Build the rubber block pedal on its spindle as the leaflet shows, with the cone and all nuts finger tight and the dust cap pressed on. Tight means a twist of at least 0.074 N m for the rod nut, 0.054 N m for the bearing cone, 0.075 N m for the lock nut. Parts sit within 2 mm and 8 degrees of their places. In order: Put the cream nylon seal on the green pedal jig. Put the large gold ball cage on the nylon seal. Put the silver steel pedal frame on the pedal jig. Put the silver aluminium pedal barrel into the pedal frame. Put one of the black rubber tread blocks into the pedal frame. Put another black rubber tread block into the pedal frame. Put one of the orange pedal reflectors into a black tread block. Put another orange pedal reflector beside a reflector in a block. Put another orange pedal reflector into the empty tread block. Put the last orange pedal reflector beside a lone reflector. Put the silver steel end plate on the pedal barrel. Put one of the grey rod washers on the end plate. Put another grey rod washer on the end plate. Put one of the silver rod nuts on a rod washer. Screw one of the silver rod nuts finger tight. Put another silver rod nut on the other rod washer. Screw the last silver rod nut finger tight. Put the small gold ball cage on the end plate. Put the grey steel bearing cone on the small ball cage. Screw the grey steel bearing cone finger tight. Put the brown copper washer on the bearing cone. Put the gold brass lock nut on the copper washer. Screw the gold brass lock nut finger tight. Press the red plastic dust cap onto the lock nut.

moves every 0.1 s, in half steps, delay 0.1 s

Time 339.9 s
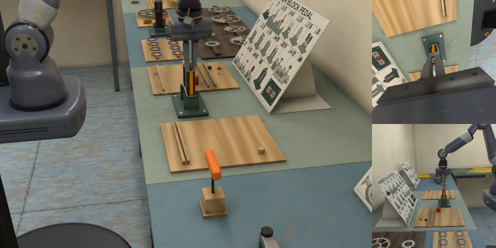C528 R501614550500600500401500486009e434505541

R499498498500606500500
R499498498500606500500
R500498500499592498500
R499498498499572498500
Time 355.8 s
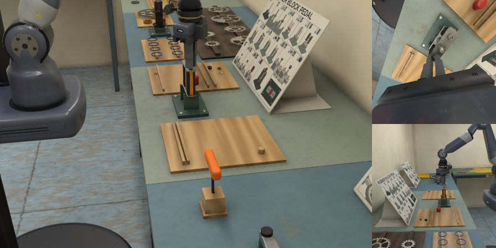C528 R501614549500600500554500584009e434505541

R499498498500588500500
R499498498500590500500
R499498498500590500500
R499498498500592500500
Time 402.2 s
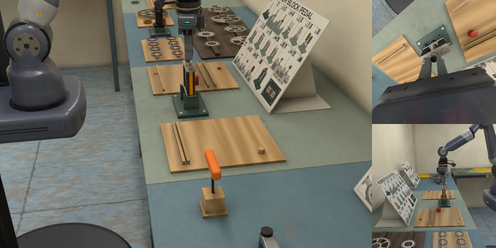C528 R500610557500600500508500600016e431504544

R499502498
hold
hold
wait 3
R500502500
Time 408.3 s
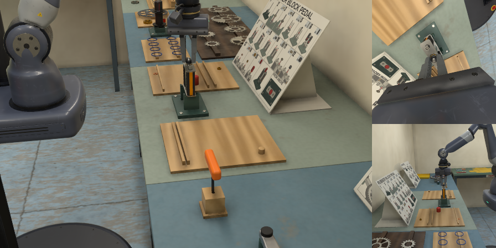C528 R500613557500600500401500510016e433504544

R499504498500602500500
R499504498500600500500
R499504498500582500500
R499504498500558500500
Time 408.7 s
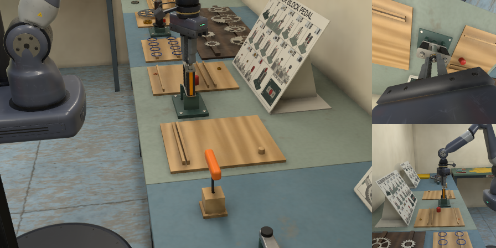C528 R500613557500600500440500580016e433504544

R499506498500532500500
hold
hold
hold
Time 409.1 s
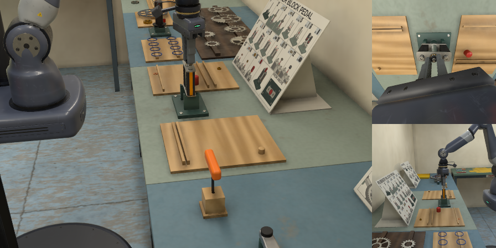C528 R500613557500600500457500590016e433504544

hold
R498504497
R496504498500500500515
R496502498500500500506
hold
R499498498500500500500
hold
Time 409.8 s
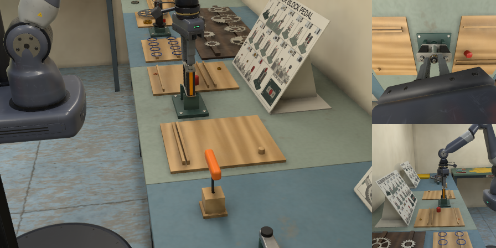C528 R499613557500600500457500590022e432504544

hold
R500500500500496500500
R500500500500478500500
R499500498500456500500
R499498498500432500500
R499498498500410500500
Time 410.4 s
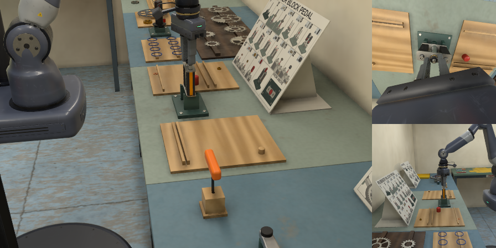C528 R500613557500600500447500585022e433504544

R500498500500402500500
R500498500500400500500
R499500498500400500500
R496500498500400500500
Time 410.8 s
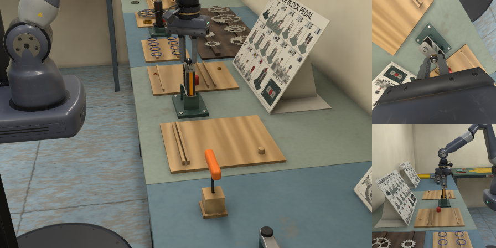C528 R500613557500600500403500524022e433504544

R497500499500400500500
R500498500500398500500
R501500497500398500500
R501500497500400500500
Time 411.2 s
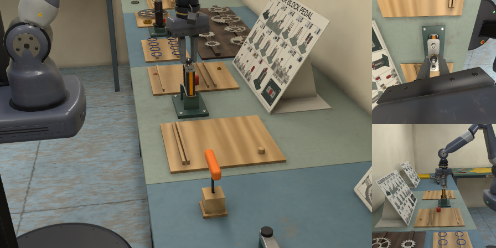C528 R500613557500600500414500450022e433504544

R499500498500400500500
R497500499500398500500
R500500500500400500500
R500498500500400500500
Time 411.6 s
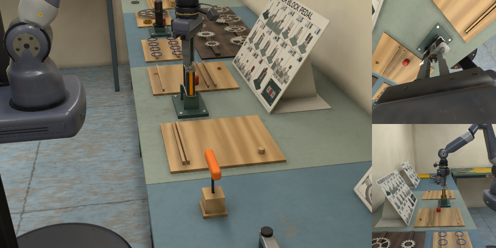C528 R500613557500600500473500404022e433504544

R499498498500398500500
R497498499500398500500
R497498499500400500500
R497498499500400500500
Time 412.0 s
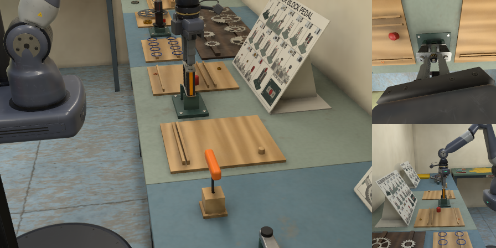C528 R500613557500600500548500412022e433504544

R499498498500398500500
R499500498500400500500
R499500498500400500500
R499500498500400500500
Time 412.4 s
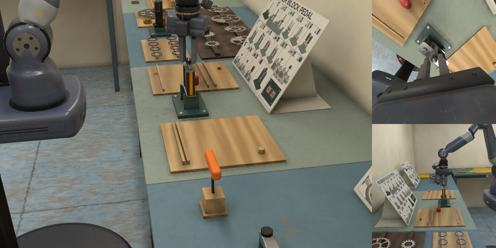C528 R500613557500600500595500469022e433504544

R499500498500398500500
R499500498500398500500
R497500499499400498500
R497500499499400498500
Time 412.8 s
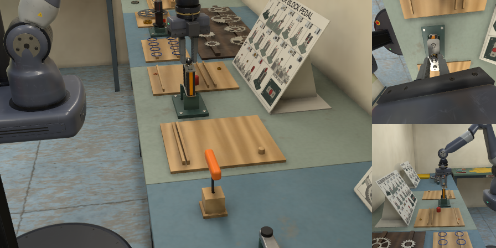C528 R500613557500600500590500545022e433504544

R500500500500400500500
R502500499500404500500
R500500500500420500500
R499498498500442500500
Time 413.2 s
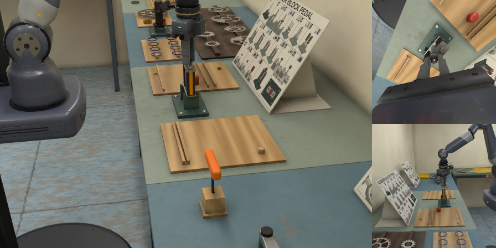C528 R500613557500600500535500594022e433504544

R499498498500470500500
hold
hold
hold
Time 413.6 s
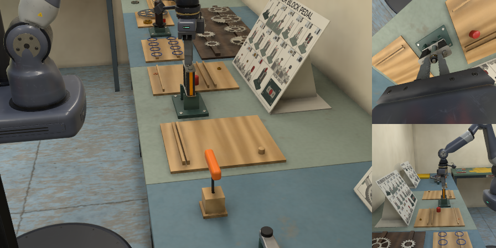C528 R500613557500600499508501600022e433504544

hold
R499500498500500500495
hold
R499500498500500500495
hold
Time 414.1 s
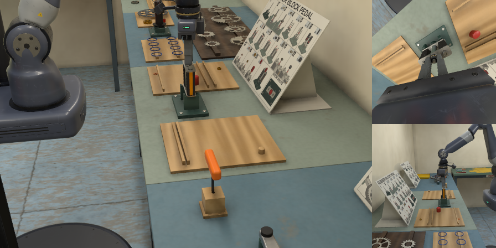C528 R500613557500600499508501600016e433504544

R499498498502500499495
hold
R499498498500500500500
hold
R499498498500512500500
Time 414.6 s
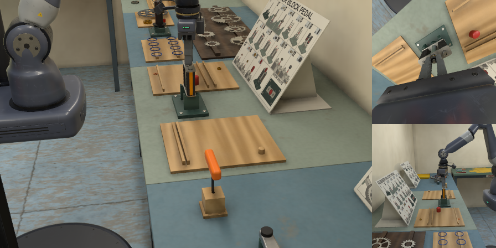C528 R500613557500600500508500600015e433504544

R499498498500532500505
R499498498500558500500
R500498500500582500500
R500498500500596500500
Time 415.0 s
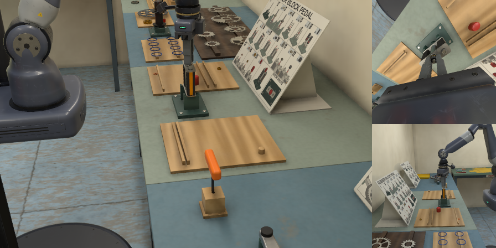C528 R500613557500600500532500595015e433504544

R499498498500598500500
R499498498500600500500
R499498498500600500500
R499498498500600500500
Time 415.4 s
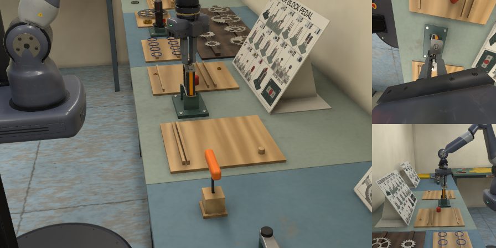C528 R500613557500600500588500548015e433504544

R499498498500600500500
R499498498500600500500
R499498498500602500500
R499498498500602500500
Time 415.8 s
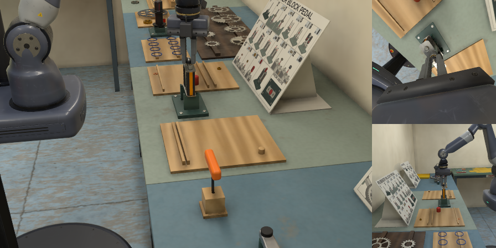C528 R500613557500600500597500474015e433504544

R498498497500600500500
R498498497500600500500
R498498497500600500500
R498496497500600500500
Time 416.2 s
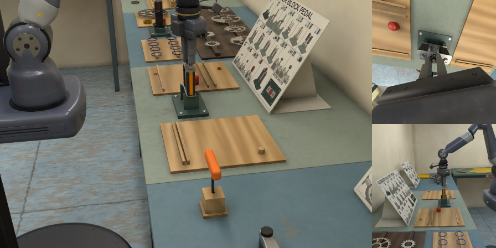C528 R500613557500600500551500414015e433504544

R498496497500600500500
R496496498500602500500
R496496498500602500500
R496496498500600500500
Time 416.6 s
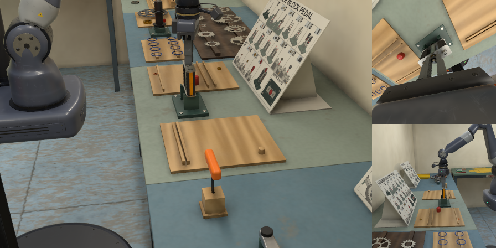C528 R500613557500600500487500401015e433504544

R496494498500600500500
R498494497500600500500
R498494497500602500500
R498496497500602500500
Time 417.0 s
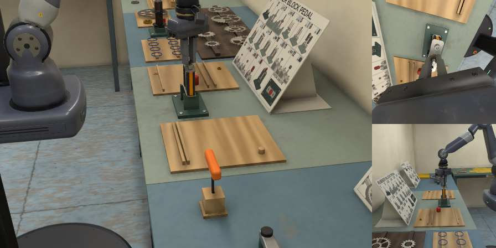C528 R500613557500600500416500446015e433504544

R498496497500600500500
R498496497500600500500
R498496497500600500500
R498496497500600500500
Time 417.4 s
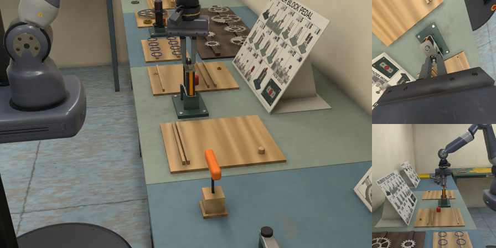C528 R500613557500600500401500511015e433504544

R498496497500600500500
R498496497500590500500
R499496498498570501500
R499496498498542501500
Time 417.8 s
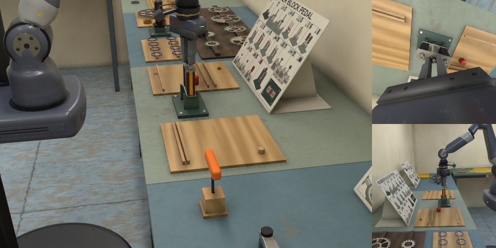C528 R500613557500600501441500581015e433504544

R499496498500518500500
hold
hold
hold
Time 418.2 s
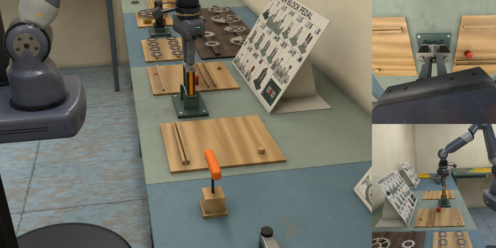C528 R500613557500600500458500591015e433504544

hold
hold
R499498498499500498514
R499498498499500498506
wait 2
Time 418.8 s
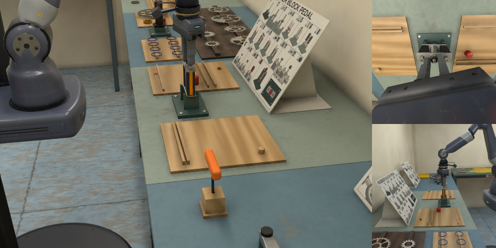C528 R500613557500600500458501591021e433504544

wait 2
R499498498501496502500
R499500498501478502500
R499500498500456500500
R497500499500428500500
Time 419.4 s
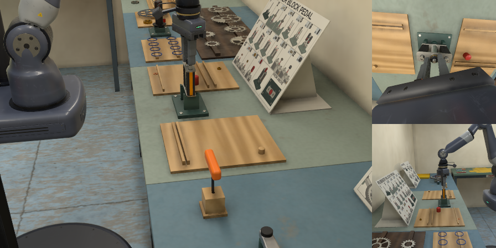C528 R500613557500600500447500585021e433504544

R498498501500408500500
R500498500500400500500
R499498498502396499500
R499498498502396499500
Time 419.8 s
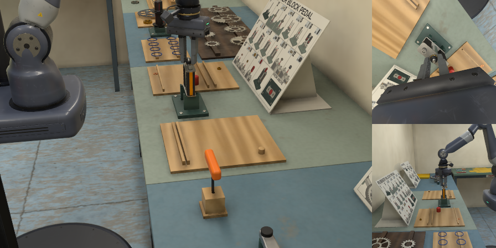C528 R500613557500600500405500531021e433504544

R497498499500398500500
R497498499500398500500
R499498498500398500500
R501498497500396500500
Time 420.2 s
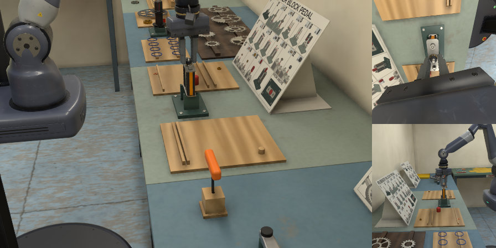C528 R499613557500600500407500464021e433504544

R501500497500398500500
R499500498500398500500
R497500499500396500500
R497498499500396500500
